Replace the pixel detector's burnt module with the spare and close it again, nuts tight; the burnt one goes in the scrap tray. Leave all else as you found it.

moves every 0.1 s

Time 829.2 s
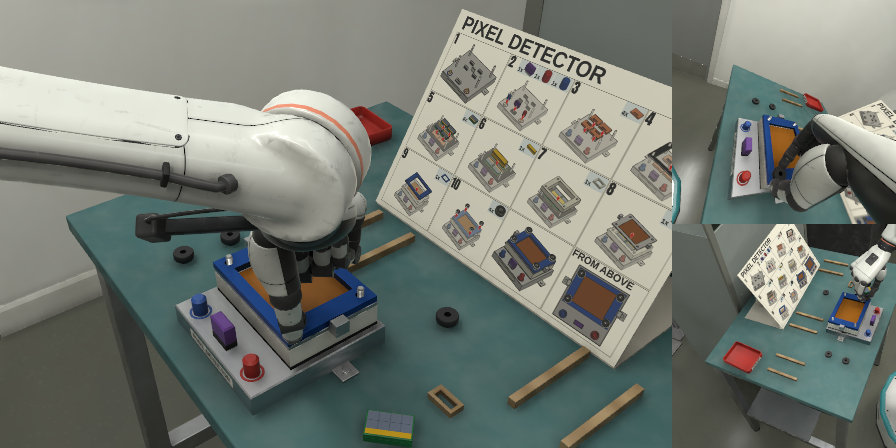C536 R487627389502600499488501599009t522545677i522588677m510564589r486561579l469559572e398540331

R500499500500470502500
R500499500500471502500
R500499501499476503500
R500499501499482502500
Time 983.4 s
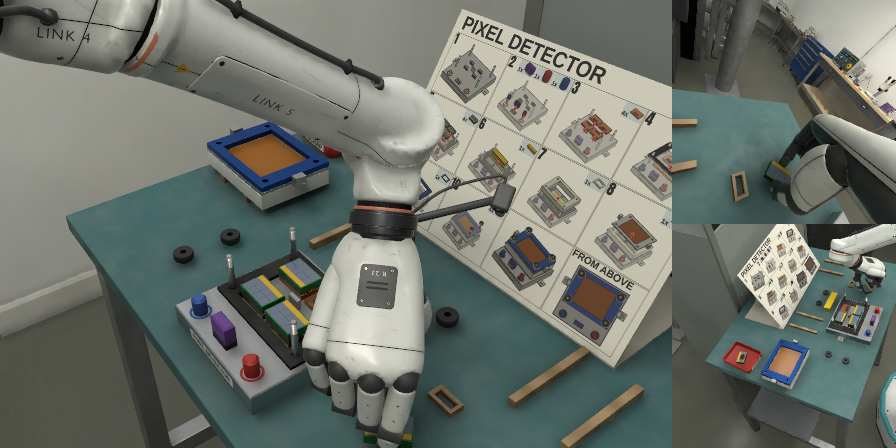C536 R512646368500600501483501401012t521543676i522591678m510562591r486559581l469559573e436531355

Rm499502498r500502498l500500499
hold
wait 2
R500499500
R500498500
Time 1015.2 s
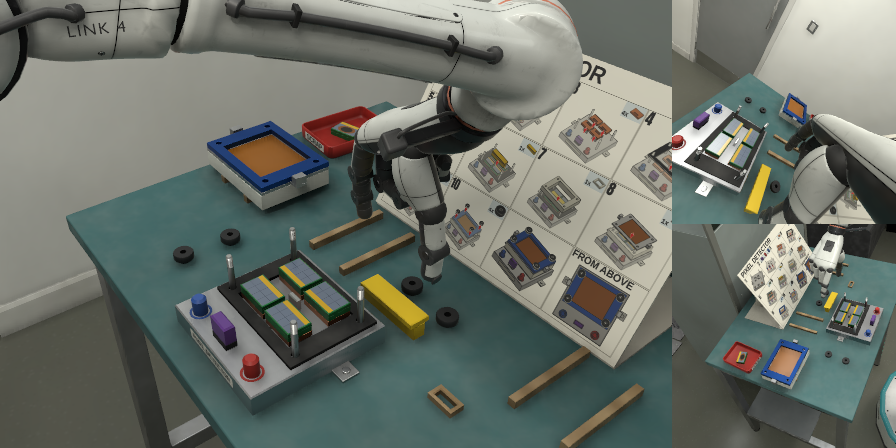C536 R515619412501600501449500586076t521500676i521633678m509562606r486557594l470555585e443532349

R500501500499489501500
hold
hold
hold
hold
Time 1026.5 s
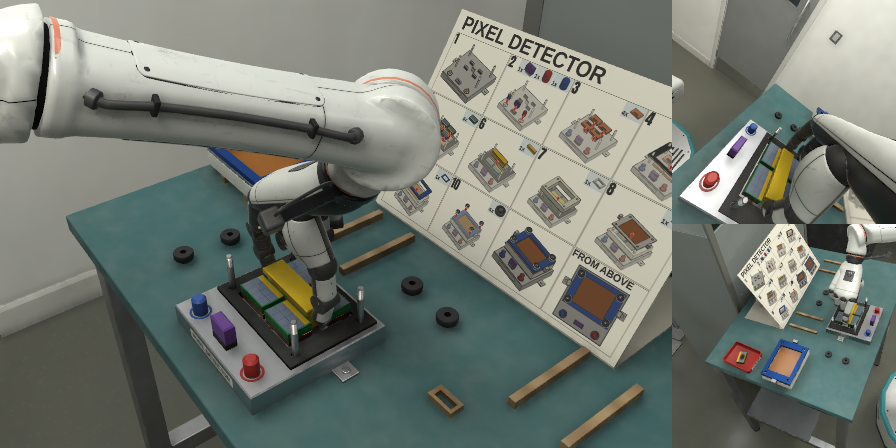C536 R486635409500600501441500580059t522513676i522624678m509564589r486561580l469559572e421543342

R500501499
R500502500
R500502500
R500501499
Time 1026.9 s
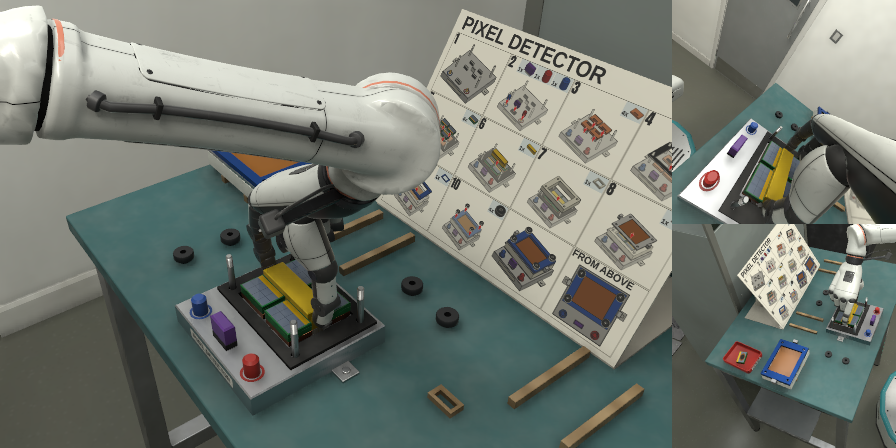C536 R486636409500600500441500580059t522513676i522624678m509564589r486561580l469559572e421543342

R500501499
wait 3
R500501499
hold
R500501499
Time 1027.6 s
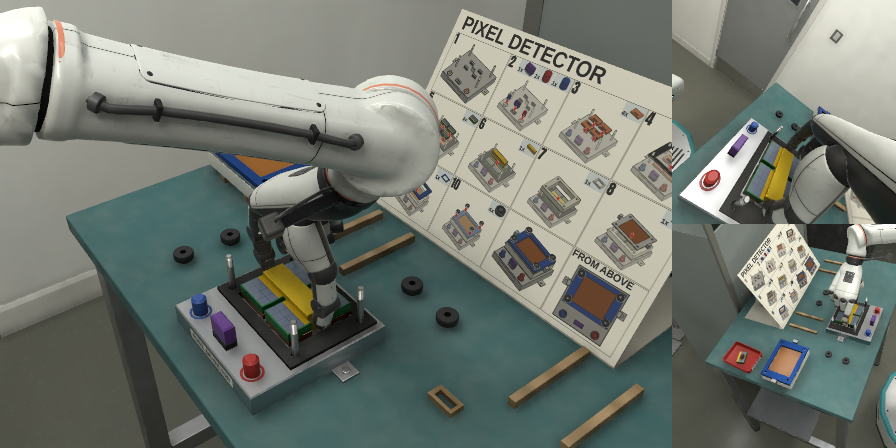C536 R486637409501600500441500580059t522513676i522624678m509564589r486561580l469559572e421543342

R500501499
R500502499
R500502499
R500503499
hold
R500504499
hold
hold
hold
hold
hold
hold
hold
hold
R500503499
R500502499
R500501499
R500500499
hold
R500499500
hold
R500499499
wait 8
R500498499
hold
hold
hold
hold
hold
hold
hold
R500499499
Rt501519499i501479500
Rt500507500i500493500
Rt500499500i500501500
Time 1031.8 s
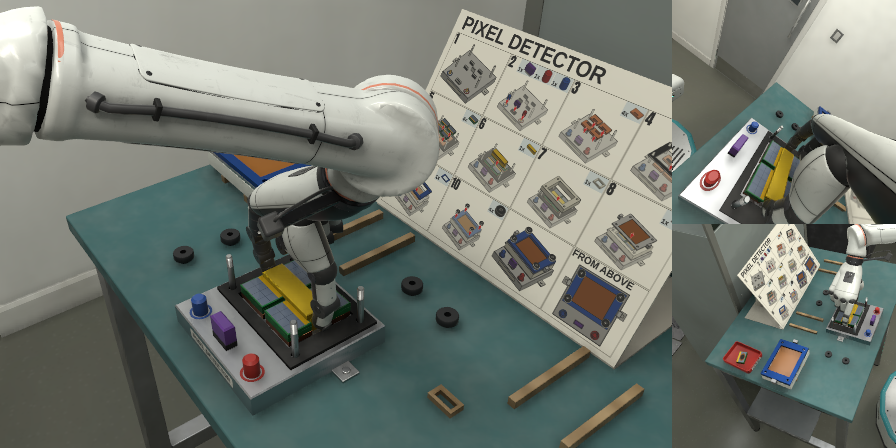C536 R486637409501600500441500580061t522513676i522626678m509564589r486561580l469559572e421543342

Rt500499500i500501500
Rt500498500i500501500
Rt500498500i500501500
Rt500493500i500504500m500499503r500499502l500499502
R499500500t500488500i500511500m500499508r500500505
Ri500507500m500498510r500499506l501497507
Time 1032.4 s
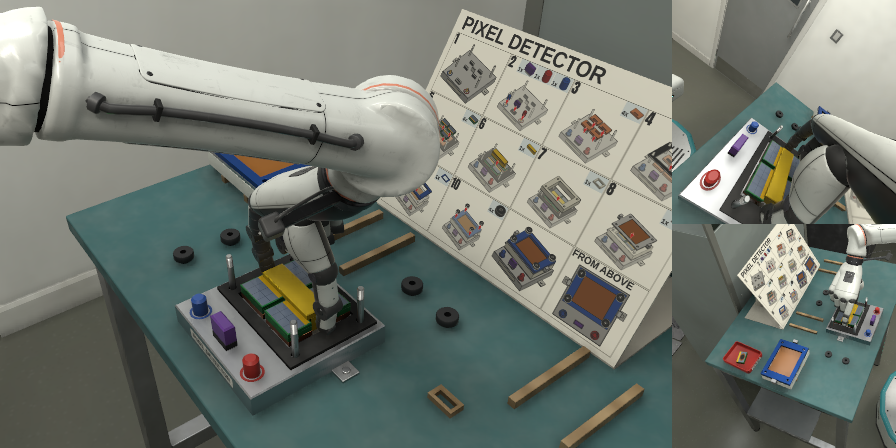C536 R486637409501600501441500580072t522504676i522633678m509563593r486561582l468559574e421543342

Ri500501500m500499510r500499506l501499504
Ri500497500m500500507r500497508l501498507
Rm500500505r500497505l501499506
Rr500498504l501498504
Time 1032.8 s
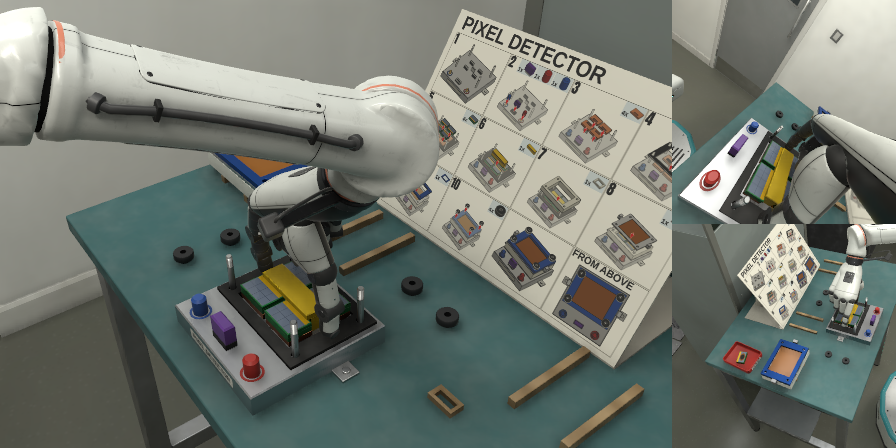C536 R486637409500600501441500580078t522499676i522634678m509562604r486557591l470556582e421543342

Rr500500502l500500502
Rl500500501
R500499499
R500496500
R501493500
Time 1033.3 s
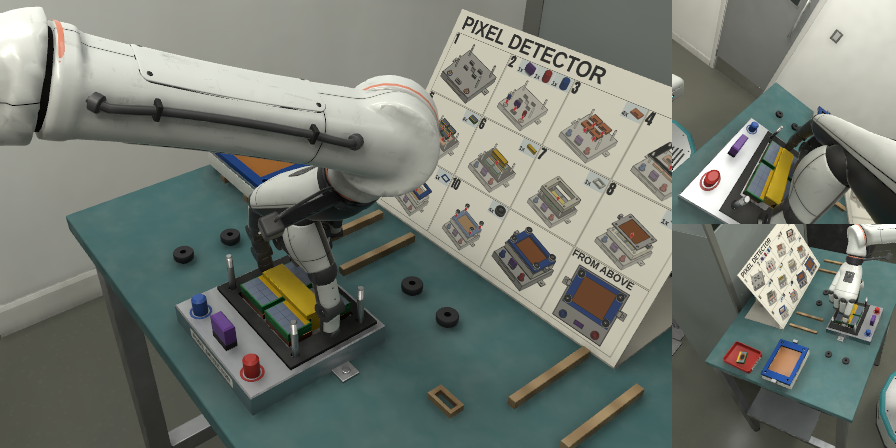C536 R486637409500600501441500580077t522499676i522634678m509561605r486557593l470555584e421543342

R501487499
R500482499
R499478499
R500476498
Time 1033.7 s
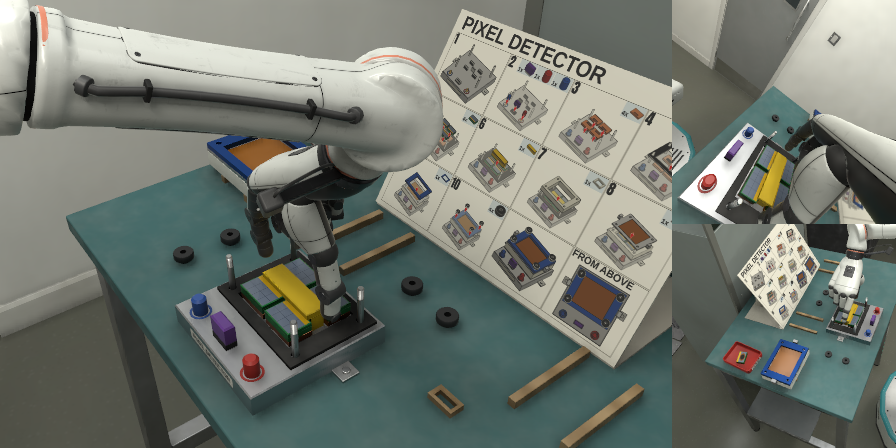C536 R486629409501600501441500580077t522499676i522634678m509561605r486557593l470555584e420542341

R500473499
R499472500
R498478500
R499485500
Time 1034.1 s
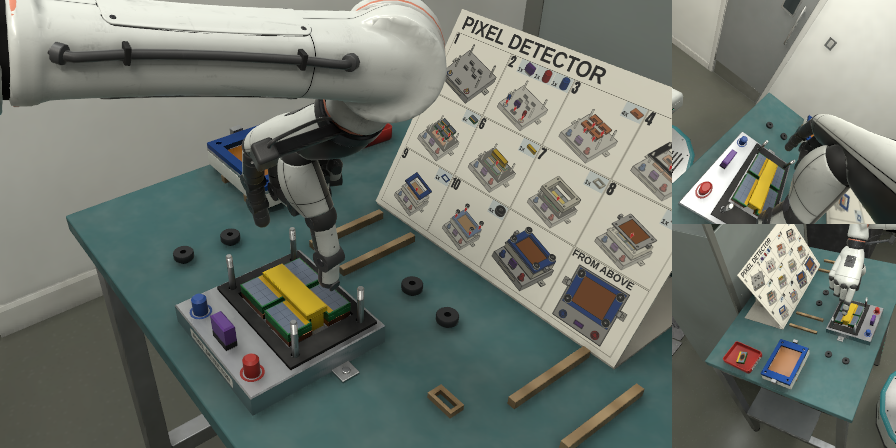C536 R486619409501600501441500580077t522499676i522634678m509561605r486557593l470555584e418542340

R500492500
hold
hold
hold
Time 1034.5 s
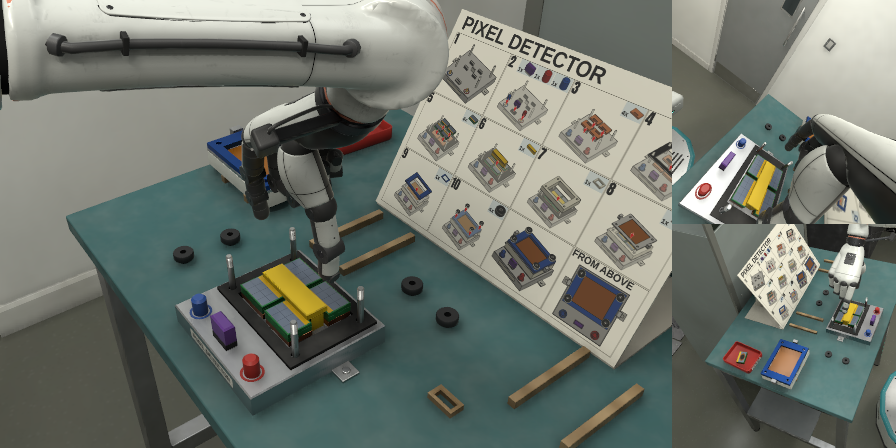C536 R486616409501600501441500580077t522499676i522634678m509561605r486557593l470555584e418542340

hold
Ri500501500m500500501
Rt500497500i503505500m499501516
Rt500492500i507509500m498513545
Rt500488499i509512499m499554564
Rt500490499i508509499m501582550
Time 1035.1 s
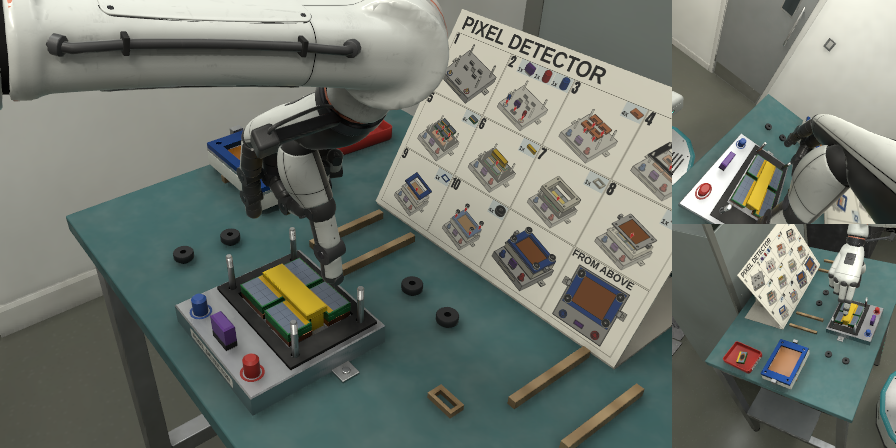C536 R486616409500600501441500580101t522490676i529644678m507580657r486557593l470555584e418542340

Rt500494499m502558521
Rm502532502
Ri501500500m501513499
hold
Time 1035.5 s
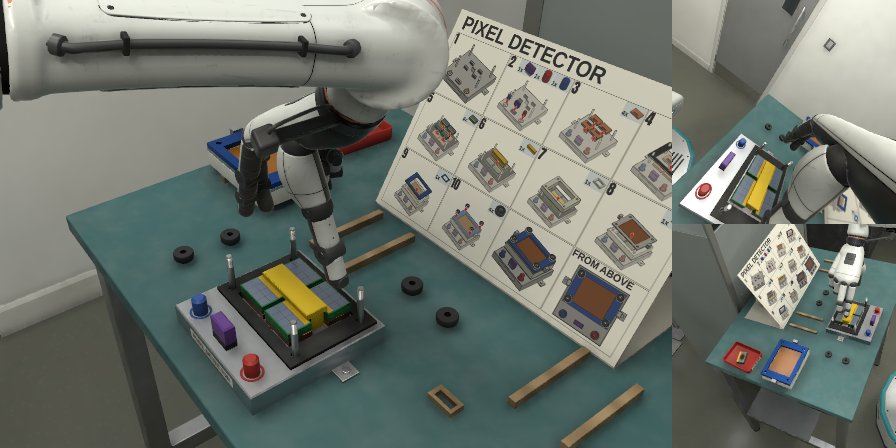C536 R486616409500600501441500580136t521484675i533649677m509646678r486557593l470555584e418542340

Rm500503500
hold
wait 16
R499500503500503500500t500501500i500499500m500499500
R498501507500506500500t500502500m500498500
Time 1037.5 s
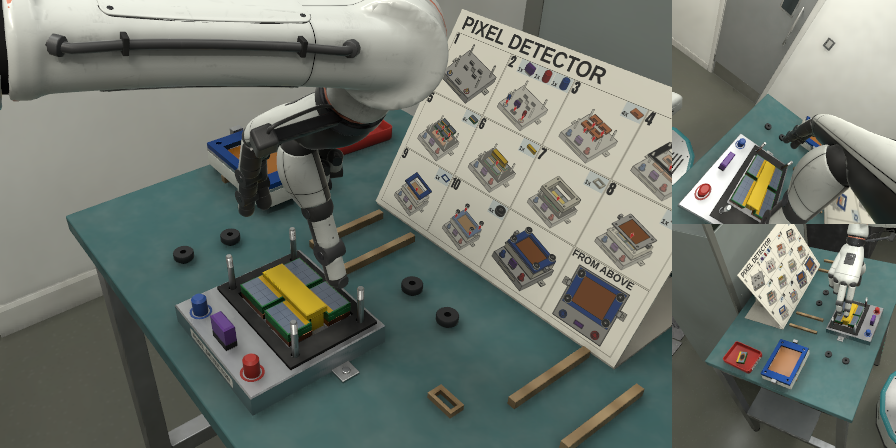C536 R486616409500600501441500581136t522484675i534648677m509649678r486557593l470555584e417542340

R497501511500507499500
R496500514500508499500t500501501i500499501m500498500
R496499516501510500500
R496499516501511500500t500502501i500498501m500498500
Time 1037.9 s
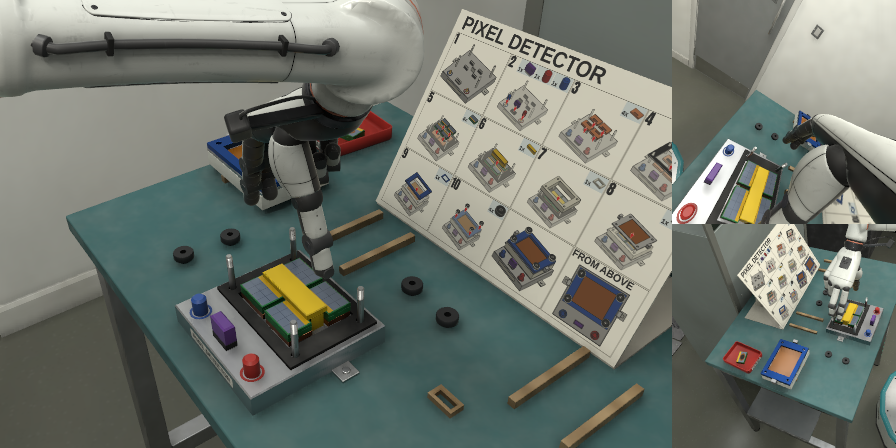C536 R485617415500600500453500588136t522486676i534647678m509647678r486557593l470555584e415541340

R495499517501511499500
R494500519501512499500
R495499521501513499500i500499500m500499500
R496498522501514499500t500501500i500499500m500498500
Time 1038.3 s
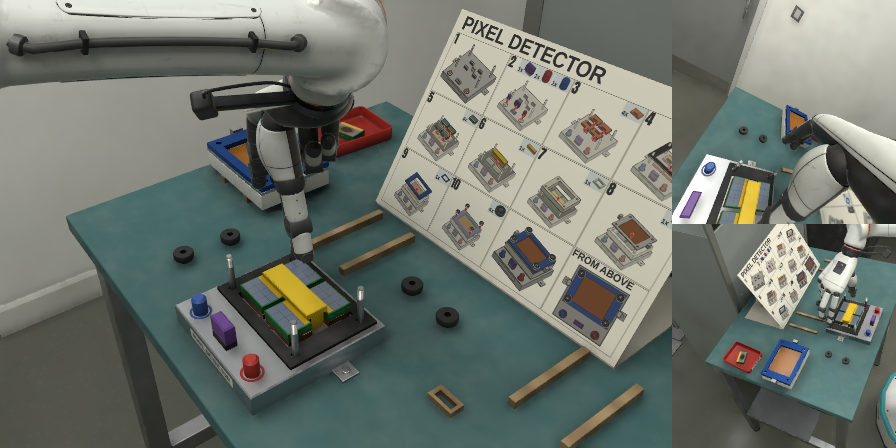C536 R483617424500600499470501595136t522488676i534645678m509645678r486557593l470555584e412541339

R496498524501515499500t500504501m500497500
R495498525502515499500t500511502i500496501m500494500r500500497l501501497
R494498527502516499500t500503500i500499500m500498500r499500500l501500500
R495498528501516499500t500498499i500499500m500501500r500500501l500500501
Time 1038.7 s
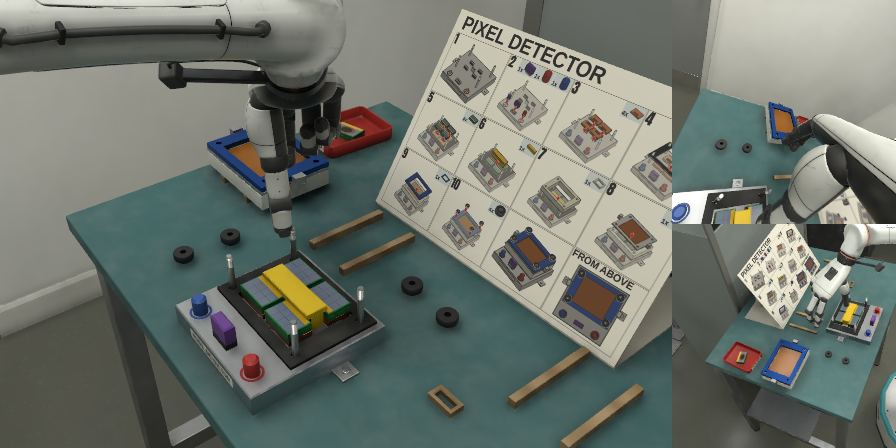C536 R481617435500600499493501600124t522496678i534642679m509640678r486557592l470556583e409540339

R495499529501517499500
R494499528502517499500r500500501
R494498528502517499500
R495496528501518499500
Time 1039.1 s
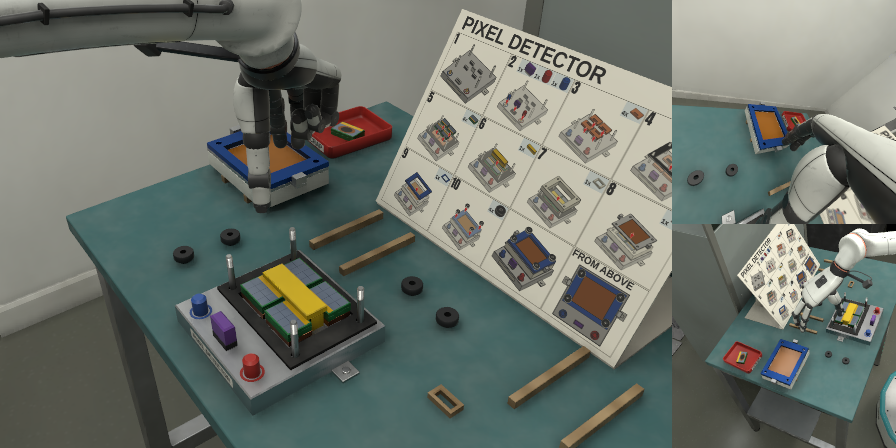C536 R479617446499600499516501599130t522491677i534643678m509642678r486557594l470555585e408540340

R495497528501518499500
R494499529501517498500
R495499531501518498500
R495499530501518499500
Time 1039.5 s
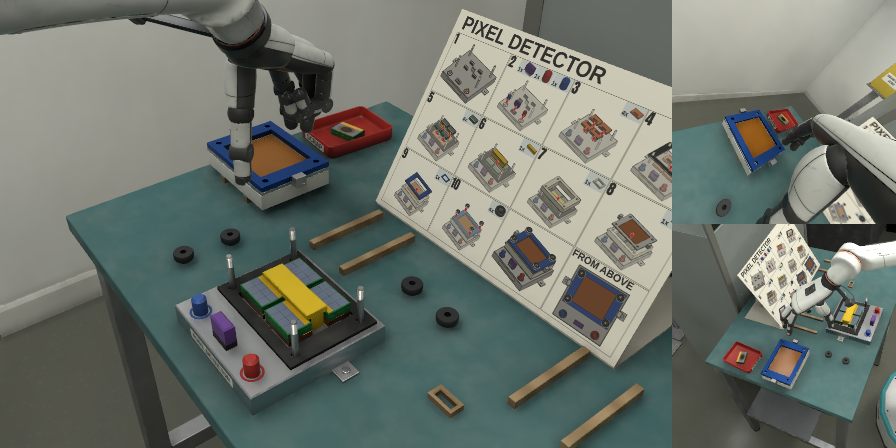C536 R477616461500600499545501589130t522491677i534643678m509642678r486557594l470555585e409541345

R495499529501517499500
R495499528501517499500
R495499527501516499500
R495499526500516499500
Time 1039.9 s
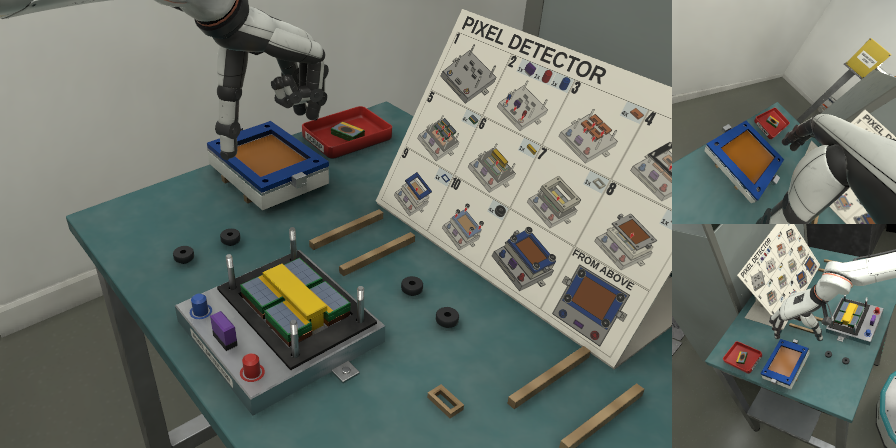C536 R475616474499600499567501574130t522491677i534643678m509642678r486557594l470555585e411543353

R496499526500516499500
R496500526501515499500
R495503524501509499500
R495505522500503499500
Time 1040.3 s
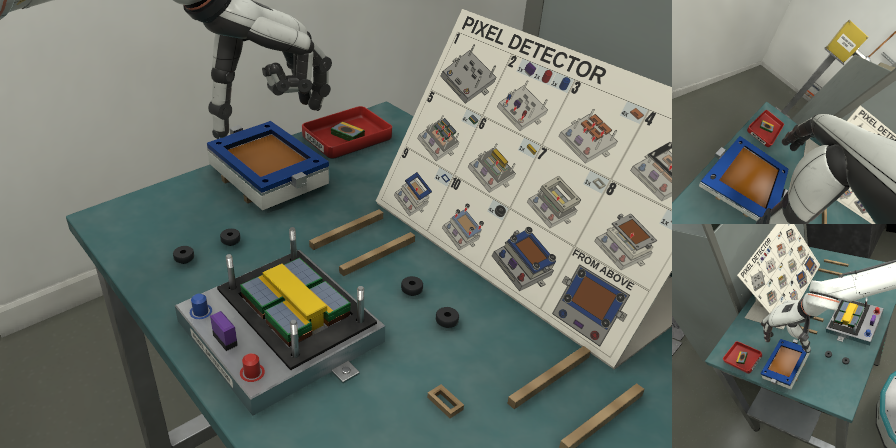C536 R473617485499600500581500558130t522491677i534643678m509642678r486557594l470555585e413547365

R496510517
R497515511
R499518505
R501517501
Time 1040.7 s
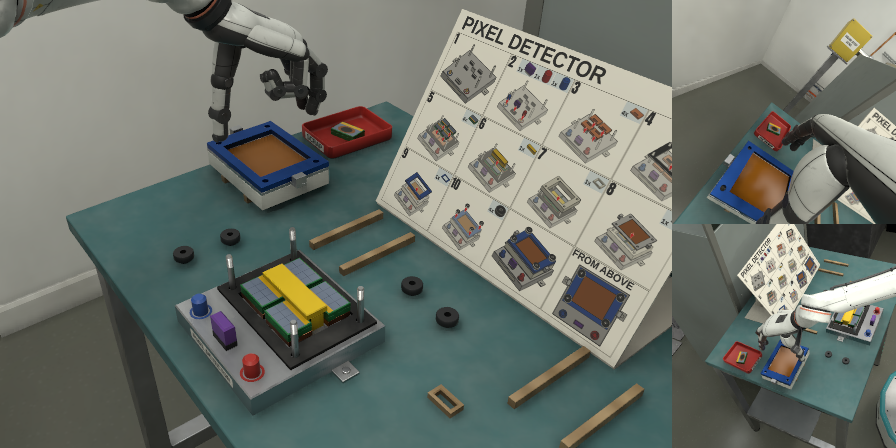C536 R471623491500600499581500558130t522491677i534643678m509642678r486557594l470555585e414550370

R501515499
R500513499
R500511498
R501508499
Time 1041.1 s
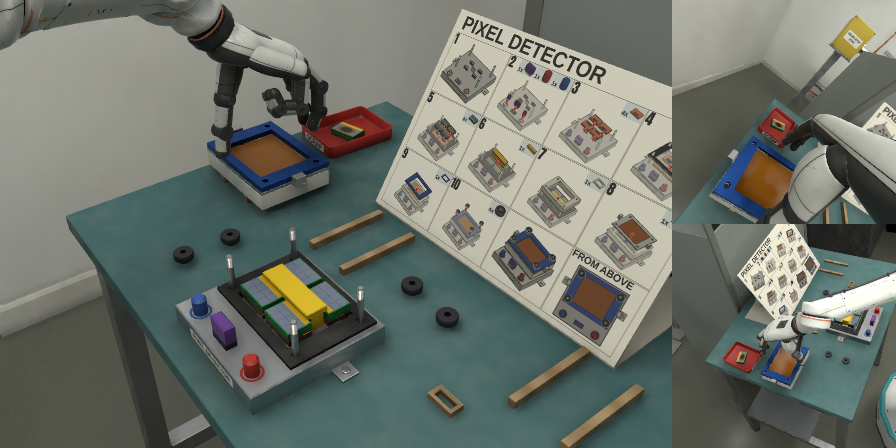C536 R472629492500600499581500559130t522491677i534643678m509642678r486557594l470555585e414550371

R501504499
hold
hold
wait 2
R501498498
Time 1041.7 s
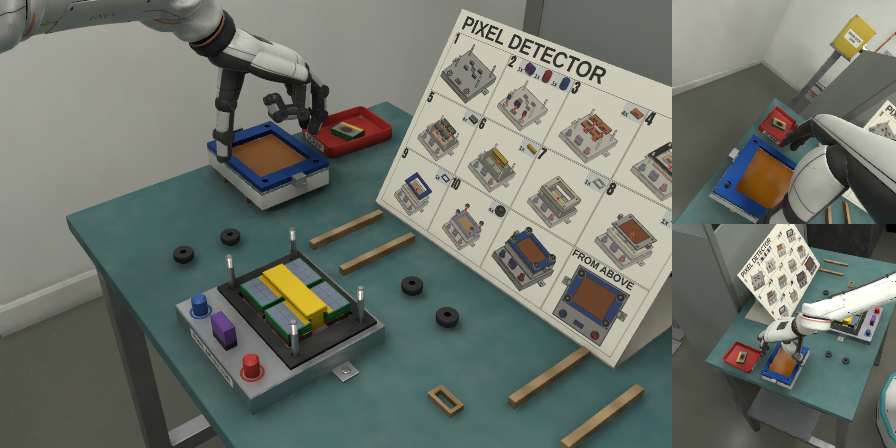C536 R472631492500600499581500559130t522491677i534643678m509642678r486557594l470555585e414550371

hold
hold
hold
R500500498
R499501499
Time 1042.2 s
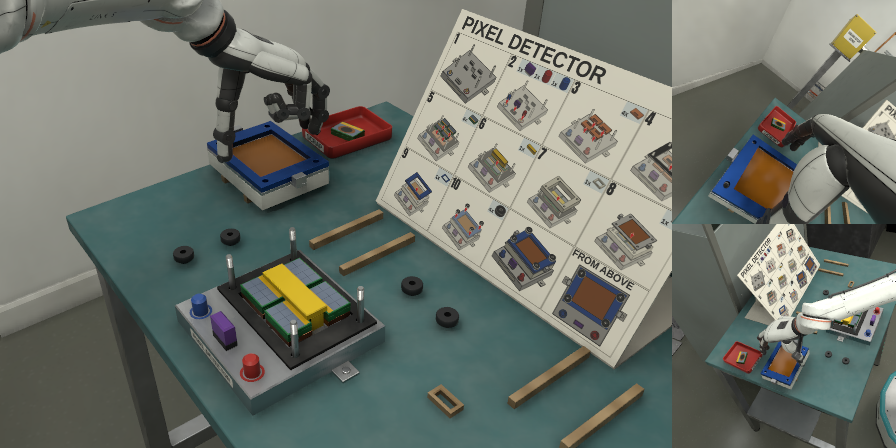C536 R472631492500600500581500559130t522491677i534643678m509642678r486557594l470555585e414550371

R499502499
R499503499
R499504499
R498504499
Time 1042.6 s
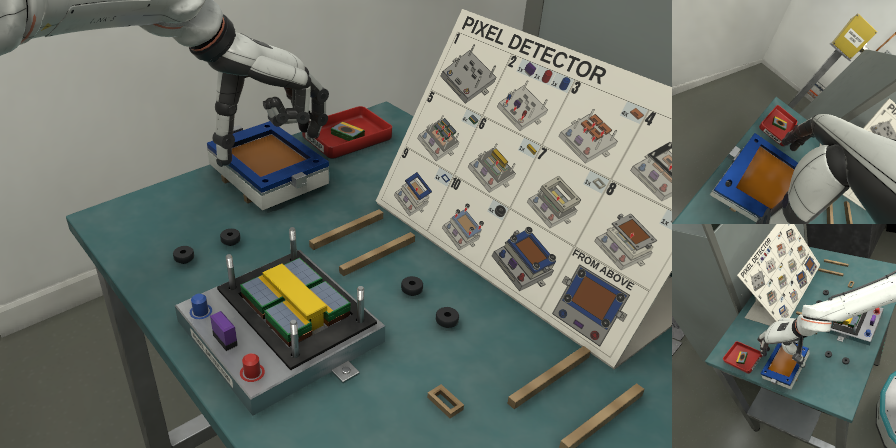C536 R472633492500600499581500559130t522491677i534643678m509642678r486557594l470555585e414550372

R499505498500499500500
R499505498
R500505499
R500504499
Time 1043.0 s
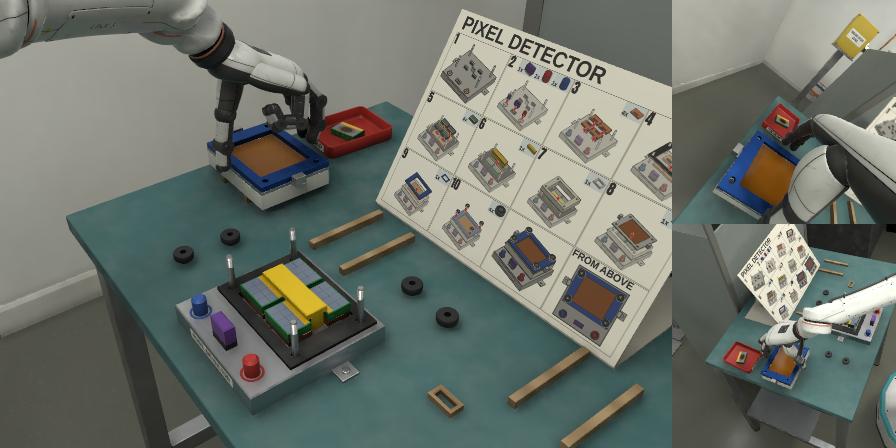C536 R471636492500600499580500559130t522491677i534643678m509642678r486557594l470555585e414550372

R500504498
R501505498
R501505499
R501504499
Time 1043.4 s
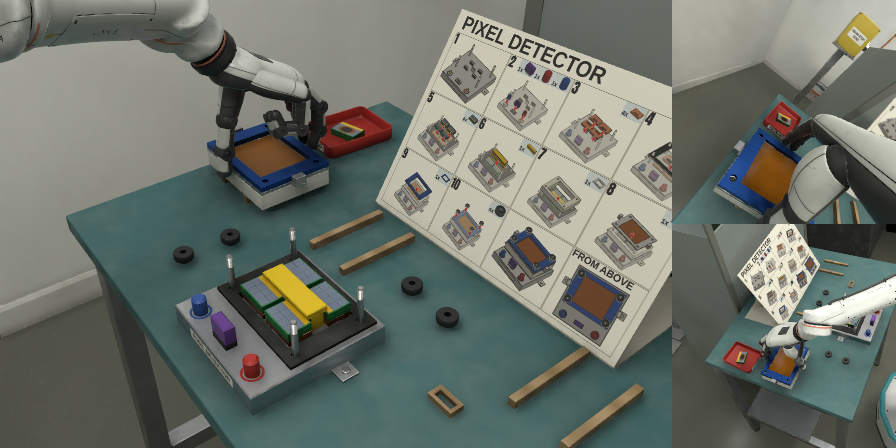C536 R471638492500600499581500559130t522491677i534643678m509642678r486557594l470555585e414551372

R500504498
R500504498
R500503499
hold
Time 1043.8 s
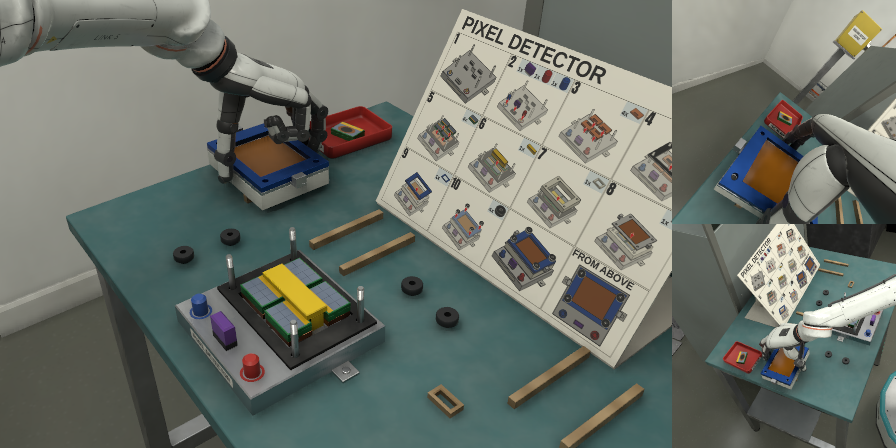C536 R471640491500600499581500559130t522491677i534643678m509642678r486557594l470555585e414551373

hold
hold
Rt500505500i500496500m500494500
hold
Rt499500500i500497499m500494500
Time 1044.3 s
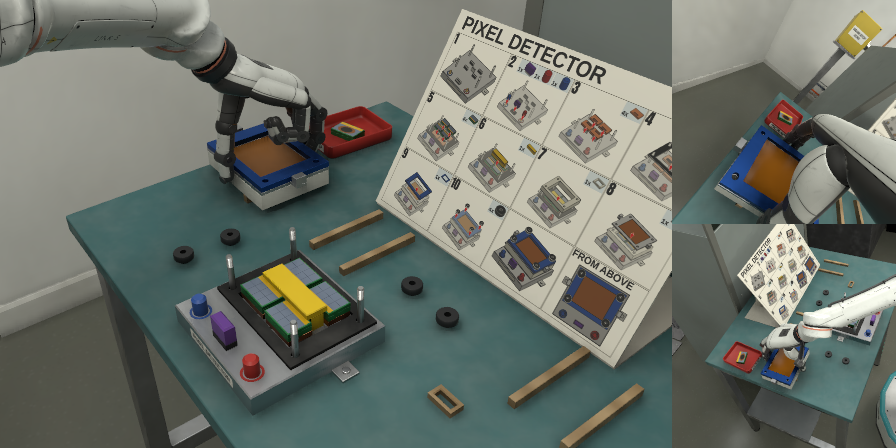C536 R471640491500600499581500559123t522494676i534639679m509638678r486557594l470555585e414551373

Ri500497499m500495500
Rt500499500i500496500m500495500
Ri500494500m500495500
Ri500494500m500495500
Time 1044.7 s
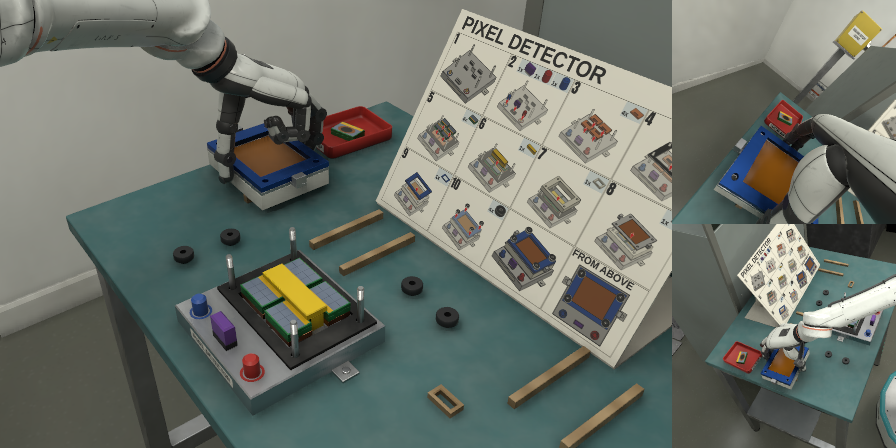C536 R471640492500600499581500559118t521492676i533632678m509631678r486557594l470555585e414551373

R500499498i500495500m500500501
Rt500506501i500498500m500498500
Rt500515503i500495501m500494500r500500497l501500497
Rt500523503i499490501m500489499r500500496l501501496
Rt500525502i499488501m500488499r500500496
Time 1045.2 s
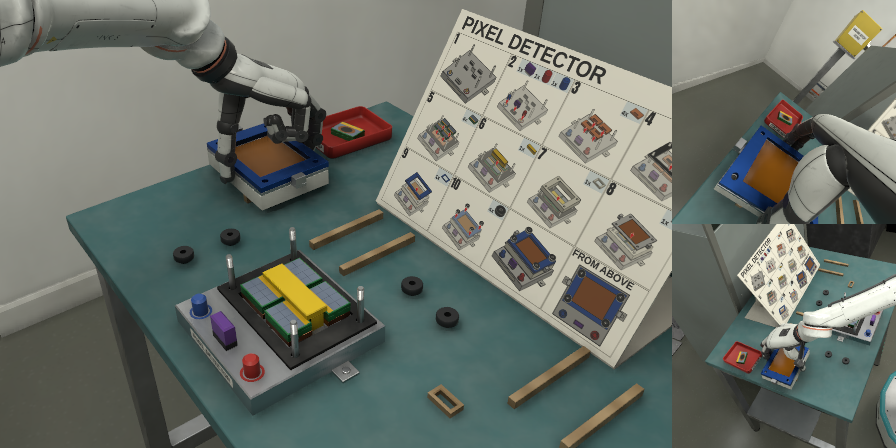C536 R471640491500600499581500559115t522495677i534631678m509631678r486557591l470556582e414551372

Rr500500496l501501496
Rt500523502i499488501m500488499r500500496
R500498499r500501496l500501497
R500497499r500501496l500501497
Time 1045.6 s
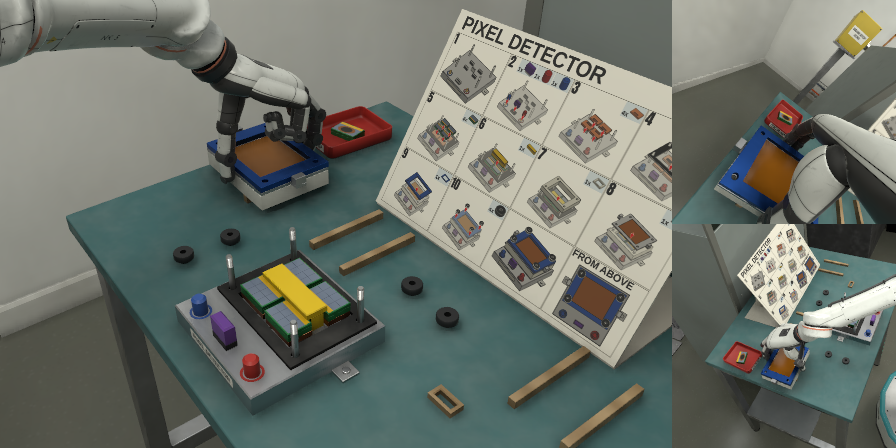C536 R471640491500600499581500559114t521495677i533631678m509631678r486557586l470557578e414551373

R500496499
R500495499r500501496l500501497
R500493499
R500491499r499501497l500501497
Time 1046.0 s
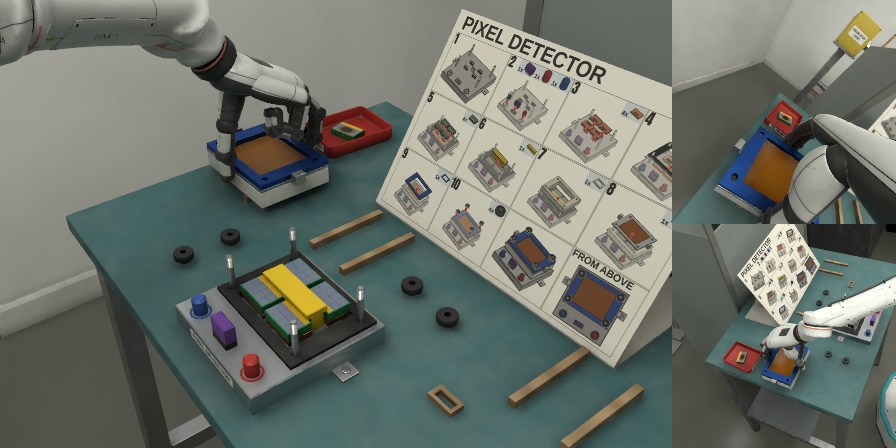C536 R471640491500600499581500559114t521495677i533631678m509631678r486559582l469559574e414551372

R501490499
R501491499r499502499
R500492499
hold
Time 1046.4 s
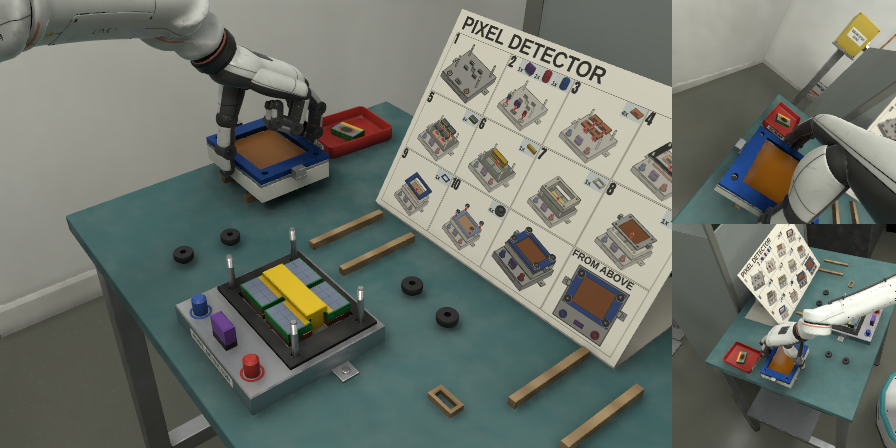C536 R471637491500600499581500559114t521495677i533631678m509631678r485560580l469559572e414550372

hold
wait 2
R500493498
R500489498
R500487498
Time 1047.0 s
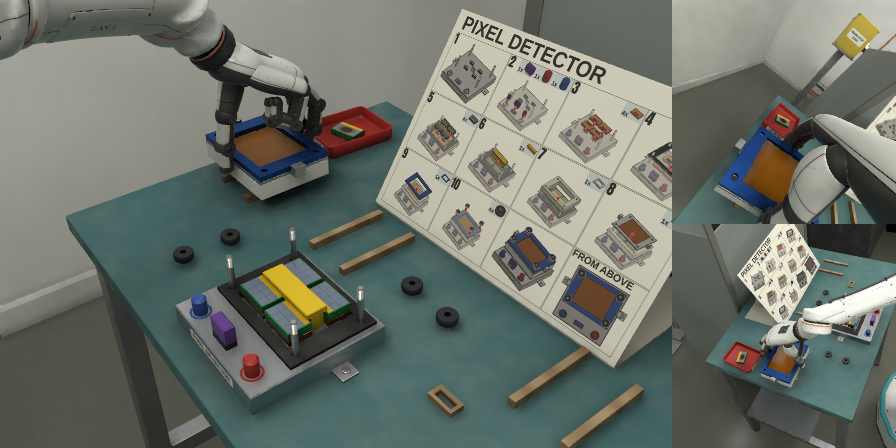C536 R471635491500600499581500559114t521495677i533631678m509631678r485560580l469559572e414550371

R500486498
R501485499
R501485499
R501484499
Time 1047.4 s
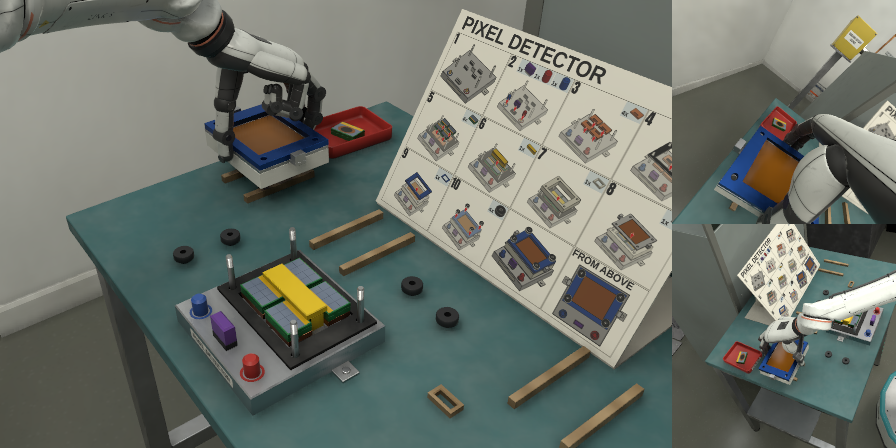C536 R471631491500600499581500559114t521495677i533631678m509631678r485560580l469559572e414550371

R500483499
R500482499
R501482498
R501480497
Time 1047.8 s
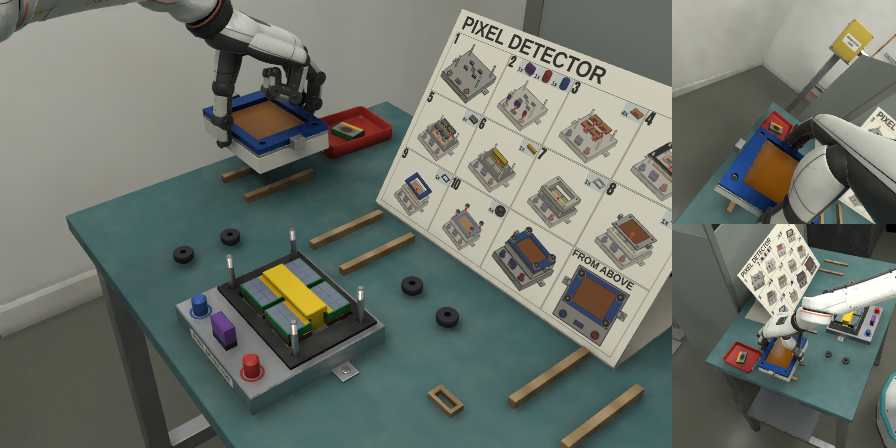C536 R472624492500600499581500559114t521495677i533631678m509631678r485560580l469559572e414549370

R501480494
R501481490
R502485485
R503490483500500501500
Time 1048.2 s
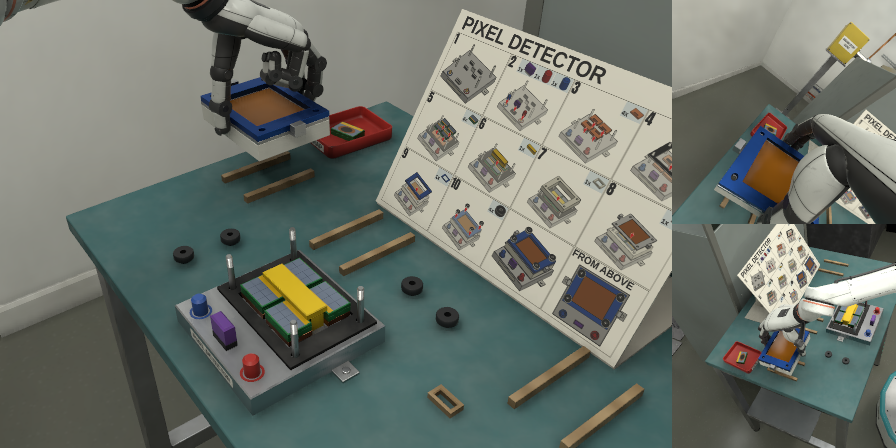C536 R472617488500600500581500559114t521495677i533631678m509631678r485560580l469559572e413548366

R504493482
R503495480
R503496478
R503497476
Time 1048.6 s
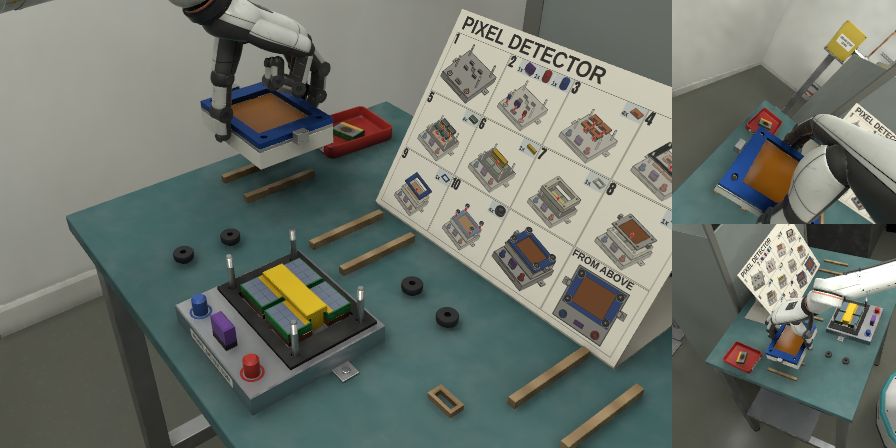C536 R474616480500600500580500559114t521495677i533631678m509631678r485560580l469559572e411545359

R503497476
R503497475
R503497474
R503497475
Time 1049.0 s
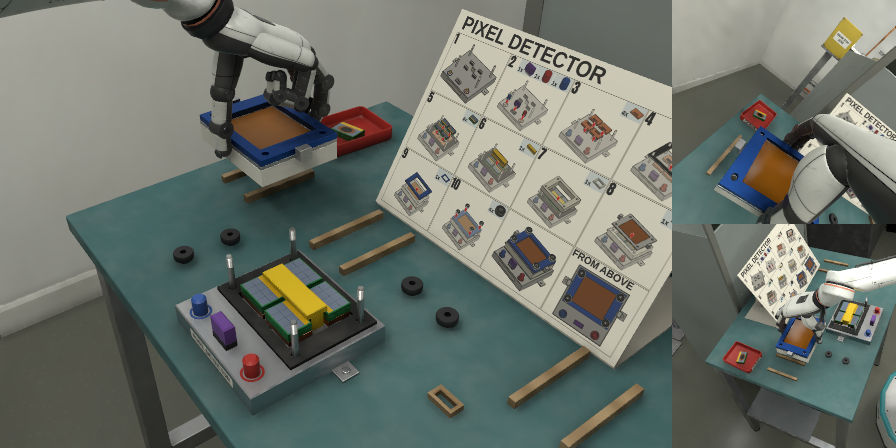C536 R475617470500600500581500559114t521495677i533631678m509631678r485560580l469559572e409542351

R504497475
R504497475
R504497475
R504497475
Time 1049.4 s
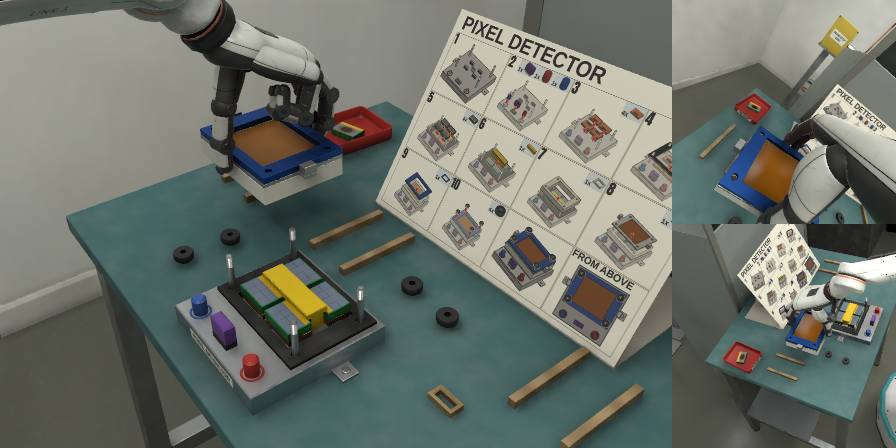C536 R477616459500600500580500559114t521495677i533631678m509631678r485560580l469559572e406541343

R505498475
R506497475
R505497475t501522502r500501499
R504496476
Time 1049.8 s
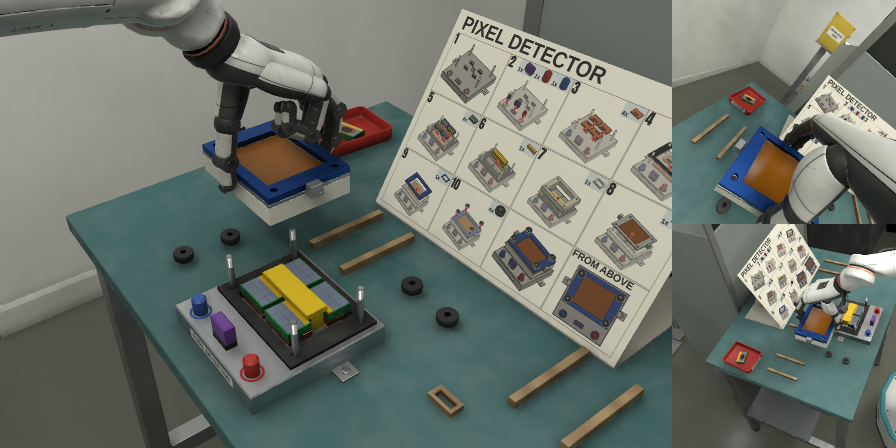C536 R479617448500600500580500559114t521495677i533631678m509631678r485561580l469559572e402540336

R503495478
R504496477
R504497477
R504498478
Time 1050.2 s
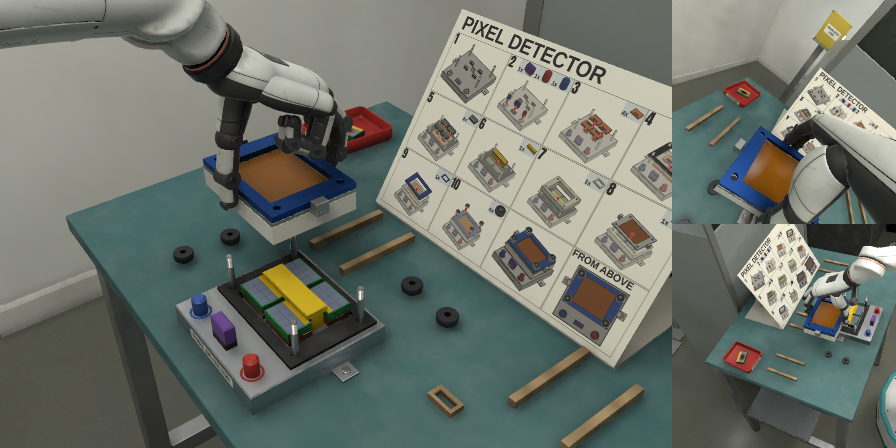C536 R481616438500600500580500559114t522495677i533631678m509631678r486561579l469559572e399540330

R504498478
R504498478
R503497477
R502496478
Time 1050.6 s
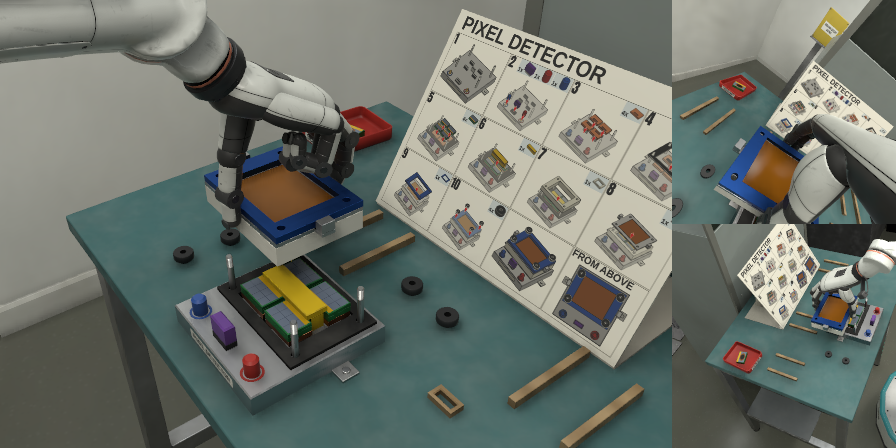C536 R483616429500600500580500559114t522495677i533631678m509631678r486561579l469559572e394540325

R502496480
R503497481
R504497482
R504497482
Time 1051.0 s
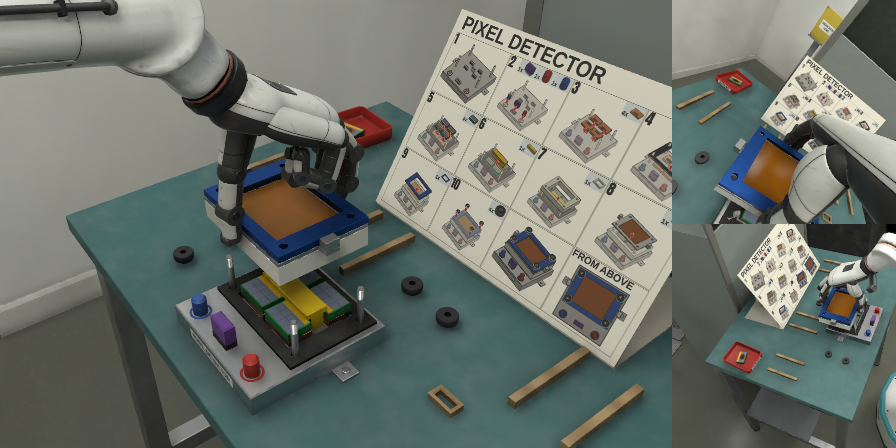C536 R484616420500600500581500559114t522495677i533631678m509631678r486561579l469559572e390541321

R503498483
R503498483
R503498485
R502500487
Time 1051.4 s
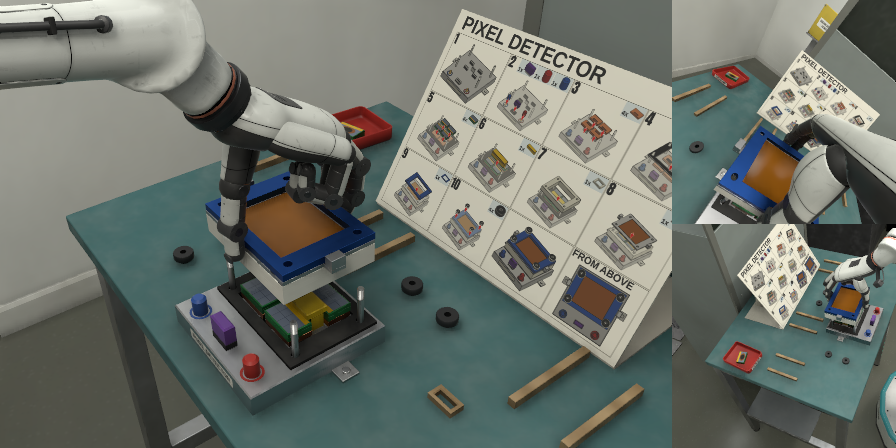C536 R486616413500600500580500559114t522495677i533631678m509631678r486561579l469559572e386542320

R501501488
R501503491
R501505494
R501506497
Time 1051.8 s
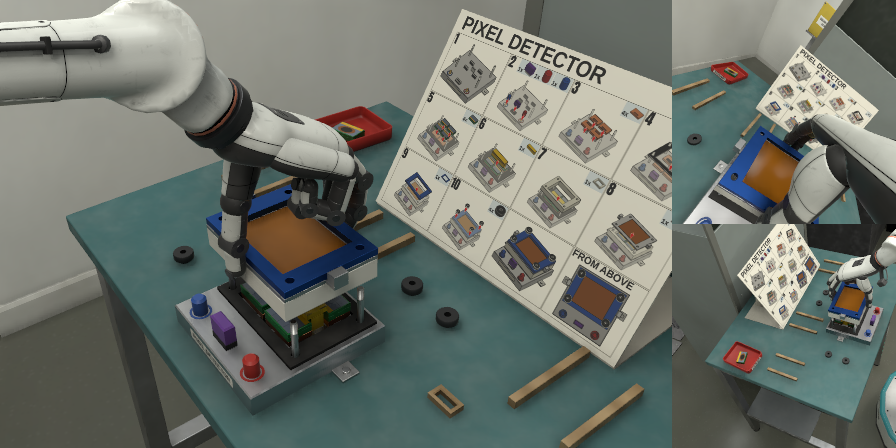C536 R486619410499600500581501559114t522495677i533631678m509631678r486561579l469559572e385542319

R501504499
R500502500
hold
hold
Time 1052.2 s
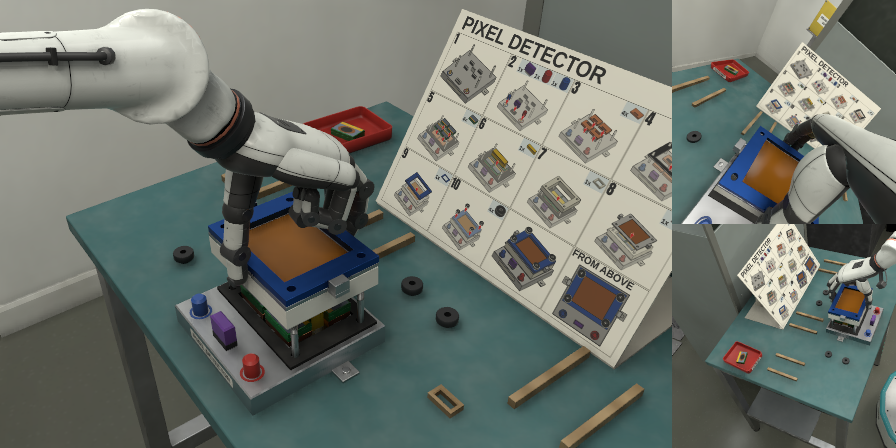C536 R486621410500600499581501559114t522495677i533631678m509631678r486561579l469559572e385542319

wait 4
R500498500
hold
hold
hold
R500498500
R500499500
R500500501
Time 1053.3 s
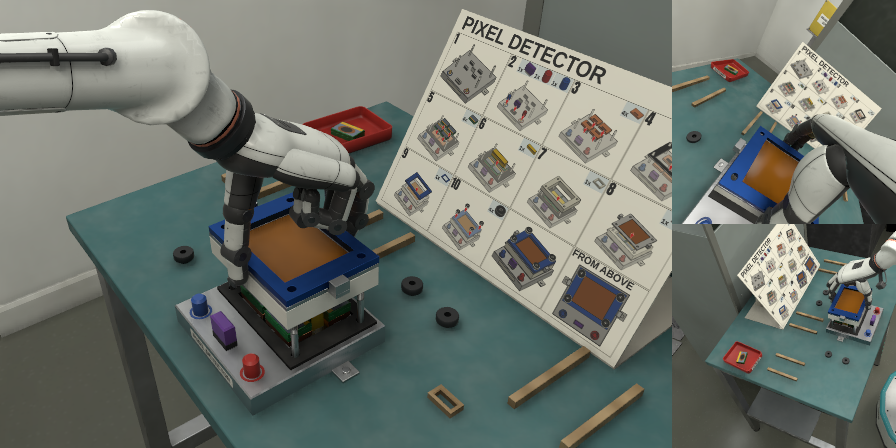C536 R487621410500600499581501559114t522495677i533631678m509631678r486561579l469559572e385542319

R499500500
R499499500
R500499499
R500500499
